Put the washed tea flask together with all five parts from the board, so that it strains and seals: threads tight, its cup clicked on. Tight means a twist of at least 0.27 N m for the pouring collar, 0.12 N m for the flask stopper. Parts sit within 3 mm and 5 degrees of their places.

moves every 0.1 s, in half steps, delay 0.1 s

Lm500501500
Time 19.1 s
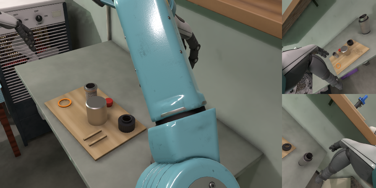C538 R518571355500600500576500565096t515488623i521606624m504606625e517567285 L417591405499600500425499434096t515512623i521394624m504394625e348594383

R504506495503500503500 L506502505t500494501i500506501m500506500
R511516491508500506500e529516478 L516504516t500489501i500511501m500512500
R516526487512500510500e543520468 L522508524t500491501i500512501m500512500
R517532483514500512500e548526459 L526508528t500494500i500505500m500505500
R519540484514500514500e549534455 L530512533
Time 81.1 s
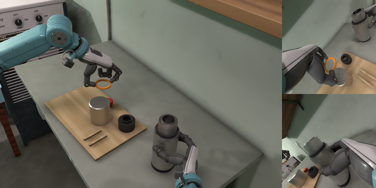C538 R526644374436518575576500565064t515509624i521588626m504588625e512645256 L477625416499600500408499460029t516482607i516422608m506455565e388603394

L545482465
L545486465500504500500
L547488463500506500500
L547488463500508500500
L547488466501506498500
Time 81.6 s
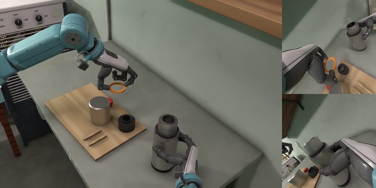C538 R526644374436518575576500565064t515509624i521588626m504588625e512645256 L488621407499600500407499464029t516482607i516422608m506455565e400602394

L547488466501506498500
L545490465498506499500
L542490465498506499500
L541492464500504500500
L540490465500504500500
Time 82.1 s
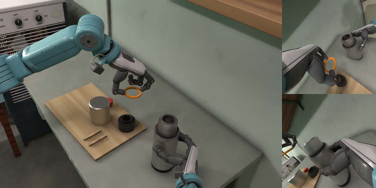C538 R526644374436518575576500565064t515509624i521588626m504588625e512645256 L502618397499600500405499470029t516482607i516422608m506455565e412601392

L540490468500506500500
L537494468501506498500
L536496467501504498500
L534498469500504500500
L534498472500504500500
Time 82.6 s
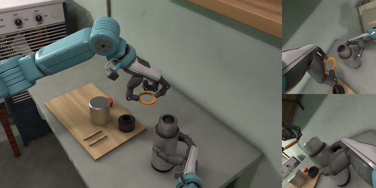C538 R526644374436518575576500565064t515509624i521588626m504588625e512645256 L512616388499600500403500474029t516482607i516422608m506455565e422600388

L533502470500506500500e526490488
L530504470
L526506472500504500500
L526508475
L525510477500504500500
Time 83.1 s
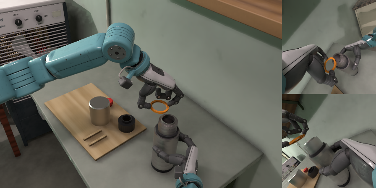C538 R526644374436518575576500565064t515509624i521588626m504588625e512645256 L520617380499600500402499478029t516482607i516422608m506455565e430598385

L524512478
L521512481501504498500
L517510483
L510506488
hold
